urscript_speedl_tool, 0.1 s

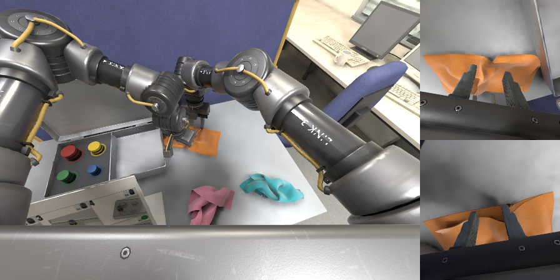R -58 567 468, 0 100 -3, 97 -1 -25, 40. L -104 531 346, 3 97 24, -89 -8 44, 45. Base. Head 0 56. Camera 597, 0 83 56, 100 0 0

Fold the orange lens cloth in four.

speedl(in_tool([0.002, 0.001, 0.012, 0.00, 0.00, 0.00]), a=5) # right
rq_move(163) # right
speedl(in_tool([-0.018, -0.013, 0.070, 0.01, 0.02, -0.36]), a=5) # left
rq_move(152) # left
set_base([0.000, 0.000, 0.00])
set_head([0.00, 0.00])
